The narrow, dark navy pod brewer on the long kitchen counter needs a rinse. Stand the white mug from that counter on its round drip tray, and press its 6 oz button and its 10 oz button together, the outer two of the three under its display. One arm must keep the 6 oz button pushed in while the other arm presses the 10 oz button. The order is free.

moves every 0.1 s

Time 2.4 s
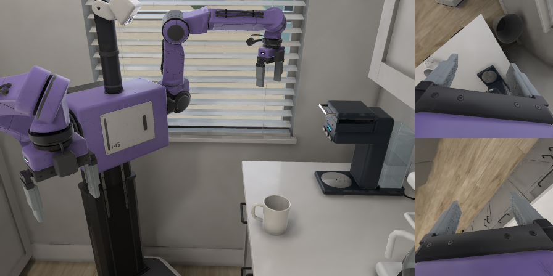C527 R438600375500600500573500568094e372566422 L560593549500600500573500568094e476542542

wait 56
R500498500 L500498500
R500492500e500492500 L500492500e500492500
R500483500e500483500 L500483500e500483500
R500474500e500475500 L500474500e500475500
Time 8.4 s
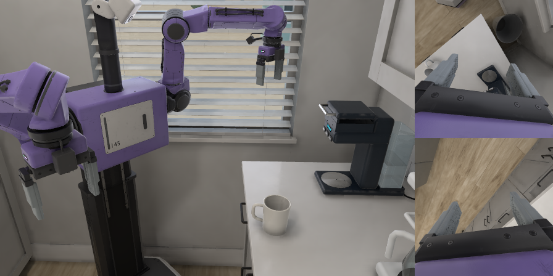C527 R438597374500600500573500568094e372564422 L560591549500600500573500568094e476540542

R500469501e501471501 L500469501e500473501
R500468501e502471501 L500469501e500473501
R500471500e501473501 L500471500e500473501
R500478500e498476499 L500478500e500474499
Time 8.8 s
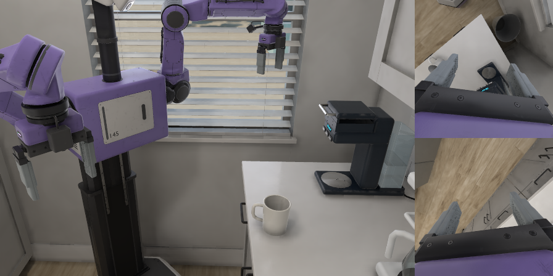C527 R438587375500600500573500568094e373554423 L560581549500600500573500568094e476531543

Re497484498 Le500482498
hold
hold
R500499500
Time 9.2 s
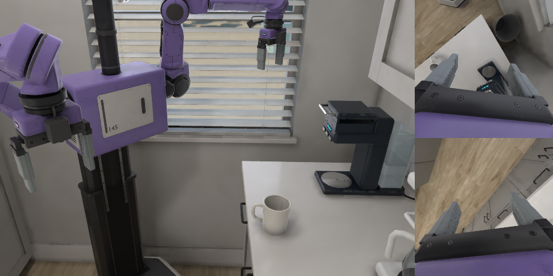C527 R438584375500600500573500568094e372550422 L560578549500600500573500569094e476526542

hold
R500499500
hold
hold
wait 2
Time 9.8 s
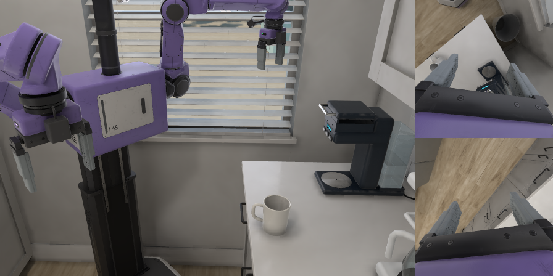C527 R438584374500600500573500568094e372550422 L560578549500600500573500568094e476526542

hold
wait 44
L500504495499500499500
L501509488498500498500
L502517478496499496500
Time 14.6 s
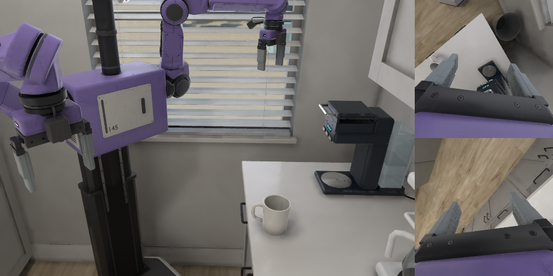C527 R438584375500600500573500568094e372550422 L560578548501600499573500569094e476527542

L503524468495499494500
L504532457493498492500
L505537449491498490500
L506541446490498489500
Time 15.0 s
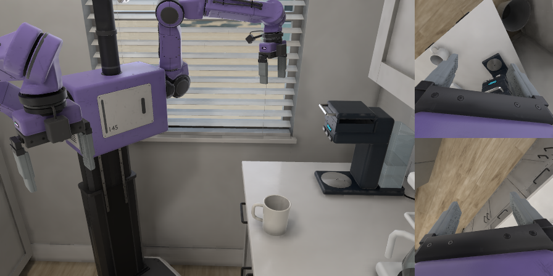C527 R438584375500600500573500568094e372550422 L561588534510599492572499570094e472528537

L506542444490498489500e491504491
L506543444490498489500e496501499
L505542444489498489500e498500499
L504542445489498488500e502500498
